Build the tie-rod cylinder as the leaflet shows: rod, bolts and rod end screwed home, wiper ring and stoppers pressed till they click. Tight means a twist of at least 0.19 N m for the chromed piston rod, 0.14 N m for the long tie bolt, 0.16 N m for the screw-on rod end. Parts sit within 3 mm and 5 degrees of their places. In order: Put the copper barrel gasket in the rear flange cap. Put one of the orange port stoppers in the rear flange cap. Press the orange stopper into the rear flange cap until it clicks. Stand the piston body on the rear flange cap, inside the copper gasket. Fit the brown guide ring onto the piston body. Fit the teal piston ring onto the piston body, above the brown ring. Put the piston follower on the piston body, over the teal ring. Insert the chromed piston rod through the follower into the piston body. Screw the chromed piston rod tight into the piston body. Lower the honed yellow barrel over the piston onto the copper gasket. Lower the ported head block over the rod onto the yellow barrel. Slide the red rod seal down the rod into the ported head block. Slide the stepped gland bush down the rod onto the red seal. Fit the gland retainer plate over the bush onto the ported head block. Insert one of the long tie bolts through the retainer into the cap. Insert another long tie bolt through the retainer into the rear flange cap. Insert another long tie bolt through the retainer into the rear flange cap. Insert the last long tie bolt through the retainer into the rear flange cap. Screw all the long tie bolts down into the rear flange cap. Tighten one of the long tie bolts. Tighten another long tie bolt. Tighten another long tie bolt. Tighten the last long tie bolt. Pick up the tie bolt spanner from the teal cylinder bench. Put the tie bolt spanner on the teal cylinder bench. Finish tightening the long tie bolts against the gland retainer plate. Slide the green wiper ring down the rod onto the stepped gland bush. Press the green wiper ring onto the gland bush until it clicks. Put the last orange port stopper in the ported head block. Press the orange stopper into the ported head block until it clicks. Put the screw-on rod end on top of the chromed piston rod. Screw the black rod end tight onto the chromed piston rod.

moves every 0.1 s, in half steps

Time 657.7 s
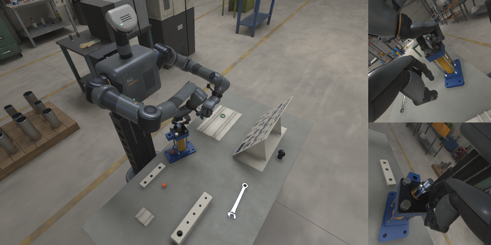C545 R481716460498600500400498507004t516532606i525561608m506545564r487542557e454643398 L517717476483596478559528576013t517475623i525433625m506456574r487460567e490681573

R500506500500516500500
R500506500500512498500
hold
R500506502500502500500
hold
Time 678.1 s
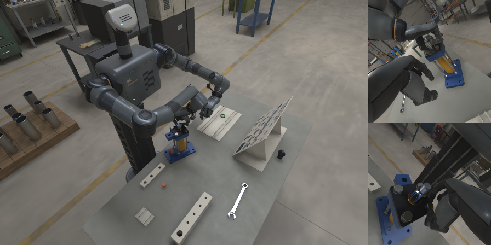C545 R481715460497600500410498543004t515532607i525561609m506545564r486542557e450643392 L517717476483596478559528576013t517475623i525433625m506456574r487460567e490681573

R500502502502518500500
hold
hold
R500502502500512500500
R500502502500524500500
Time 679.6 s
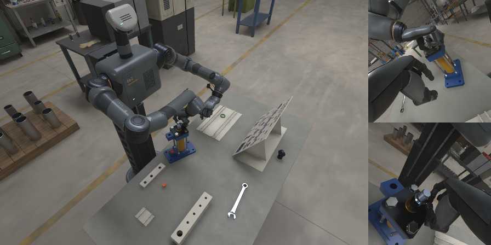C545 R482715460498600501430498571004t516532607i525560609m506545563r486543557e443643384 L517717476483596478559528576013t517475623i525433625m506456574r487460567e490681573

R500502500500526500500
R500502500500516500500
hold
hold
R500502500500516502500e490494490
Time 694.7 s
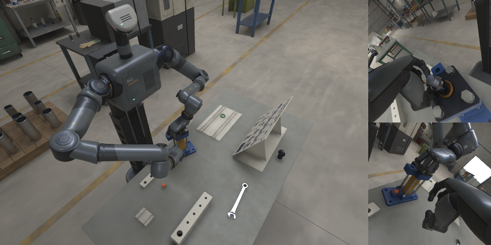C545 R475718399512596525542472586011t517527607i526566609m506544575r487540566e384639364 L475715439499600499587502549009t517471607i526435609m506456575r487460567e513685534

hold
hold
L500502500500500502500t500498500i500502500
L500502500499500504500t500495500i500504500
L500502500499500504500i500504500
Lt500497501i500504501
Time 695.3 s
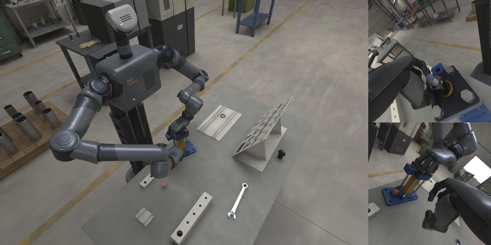C545 R475718399512596525542472586011t517527607i526566609m506544575r487540566e384639364 L475715439496600499587504549004t517468607i525438609m506456575r487460567e513685534

Lt500501500i500502499
L498502500t501495498i500507496m500500497r500500498
Lt502489495i499512493r500500497
Lt502487494i499513492m500500497
L500502500500502500500t502486494i499514492m500500497r500500497
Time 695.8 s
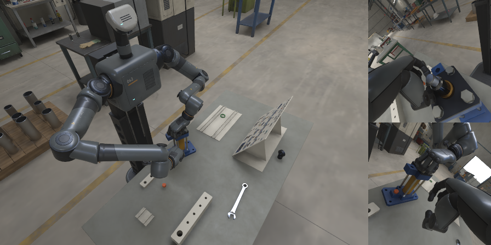C545 R475718399512596525542472586011t517527607i526566609m506544575r487540566e384639364 L474715439496600499587504549004t517468607i525439609m506456572r487460564e513685534

L500502500500508500500m500500497r500500497
L500502500500514498500m500500497
L498502500502518498500t502486494m500500497r500500497
L500502500502518498500
L500502500500512500500m500500497r500500497
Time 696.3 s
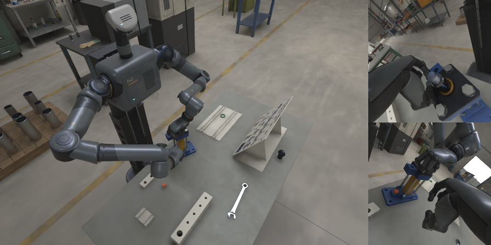C545 R475718399512596525542472586011t517527607i526566609m506544575r487540566e384639364 L474715439498600500593502537004t518468607i525439609m506456567r487460560e514684531

hold
Lm500500497r500499498
hold
L500502500500502498500
L500504500500512498500m500499499r500499499e498502488
L498504500500524500500
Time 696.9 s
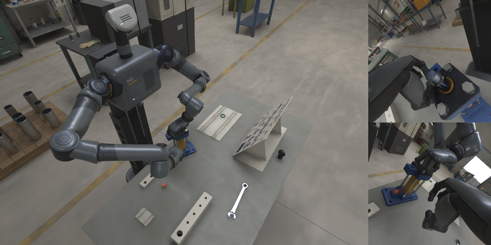C545 R475718399512596525542472586011t517527607i526566609m506544575r487540566e384639364 L474715439498600499595502531004t518468607i525439609m506456564r487458557e514684530

R500500500 L498504500500528502500
L498504500500526500500
L498504502502518500500
hold
L500504502500502500500
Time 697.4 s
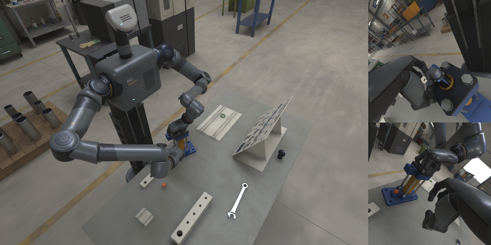C545 R475718399512596525542472586011t517527607i526566609m506544575r487540566e384639364 L474715439498600501599502516005t518468607i525439609m506455563r487458557e516683525

hold
L500504502500502500500
L500504500500512500500
L498502500500522500500
L498502500500528500500
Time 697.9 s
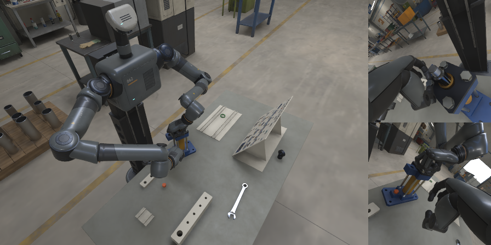C545 R475718399512596525542472586011t517527607i526566609m506544575r487540566e384639364 L474715439498600500600502506005t518468607i525439609m506455563r487458557e516683523

L498502500500528500500
L500502502500518500500
hold
hold
L500502502500514500500
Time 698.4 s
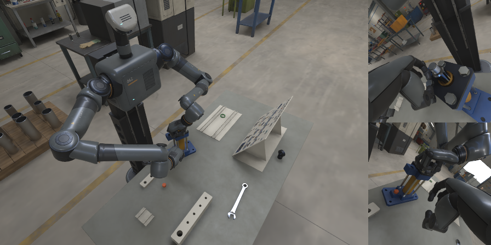C545 R475718399512596525542472586011t517527607i526566609m506544575r487540566e384639364 L474715439498600500600502494005t518468607i525439609m506455563r487458557e517682519

L498502500502526500500
L498502500502520500500
hold
hold
L500502502500514500500
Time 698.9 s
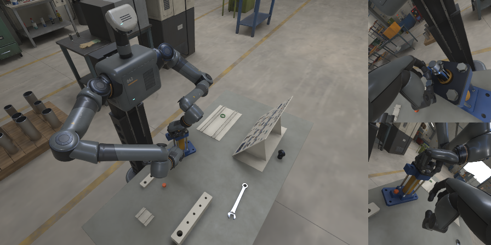C545 R475718399512596525542472586011t517527607i526566609m506544575r487540566e384639364 L474715439498600501598502482005t518468607i525439609m506455563r487458557e517681515

L500502502500526500500
L500502502500520500500
hold
hold
L500502500500510500500
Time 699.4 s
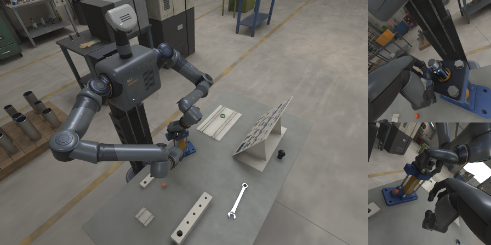C545 R475718399512596525542472586011t517527607i526566609m506544575r487540566e384639364 L474715439498600502596502471005t518468607i525439609m506455563r487458557e518680512

L500502500500518500500e507486482
L500502500500514500500
L500502500500506500500
hold
hold
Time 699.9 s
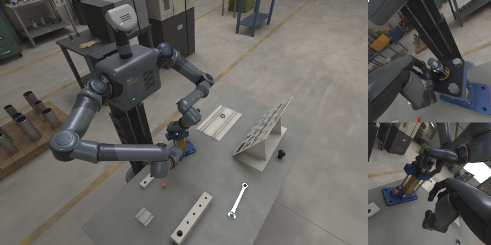C545 R475718399512596525542472586011t517527607i526566609m506544575r487540566e384639364 L474715439498600502593502463005t518469607i525439609m506455563r487458557e519678510

L500502500500514500500e510482488
L500502502500526500500e518468476
L500502500500520500500
L500502500
hold
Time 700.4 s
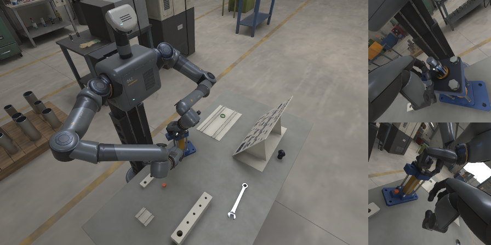C545 R475718399512596525542472586011t517527607i526566609m506544575r487540566e384639364 L474715439499600502588502452005t519469607i525439609m506455563r487458557e521674507

hold
L500502500500514500500e508480486
L500502500500526500500e513466475
L500502500500520500500
hold
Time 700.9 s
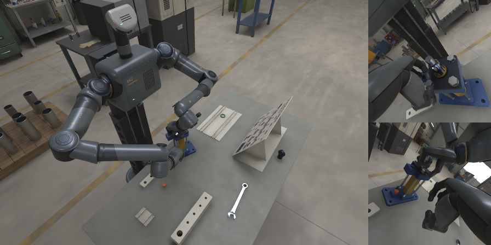C545 R475718399512596525542472586011t517527607i526566609m506544575r487540566e384639364 L474716440499600502581502442005t519469607i525439609m506455563r487458557e523669503

Lt499486493r500499500
hold
L500502498500502500500
L498502498500512500500e506482487
L498502498500520500500e508470478
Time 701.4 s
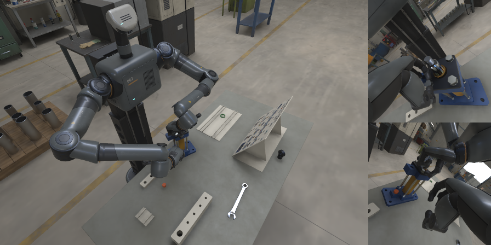C545 R475718400512596525542472586011t517527607i526566609m506544575r487540566e384639364 L474716440499600502578502437005t518468607i525439609m506455563r486457557e523668502

L498502498500514500500
L497502496500506500500
hold
hold
L497500496t500489496i499511495
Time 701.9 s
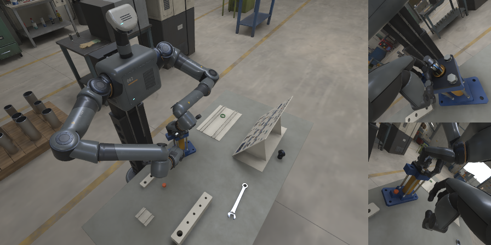C545 R475718400512596525542472586011t517527607i526566609m506544575r487540566e384639364 L474716440499600503575503434005t518468607i525439609m506455563r486457557e524665500

Lt500496499i500504499
L497498496t500501500i500499500
Lt500502500
L498498498t500503500i500498500
L498498498
Lt500501500i500498500m500501502r500501502
Lm500500506r500501505
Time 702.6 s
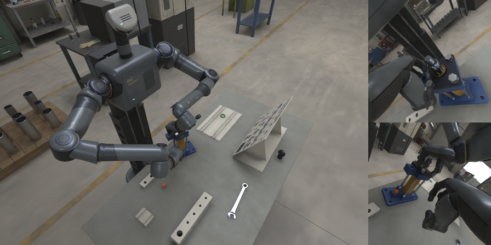C545 R475718399512596525542472586011t517527607i526566609m506544575r487540566e384639364 L473715440499600502574502433009t518471607i525437609m506455564r486457557e524665500

Lm500500506r500501505
L500500500500496500500m500500506r500501505
L500498500500478500500m500500505r500501505
L500498498500462500500m500501505r500501504
L502500500498452500500m500500503r500501503
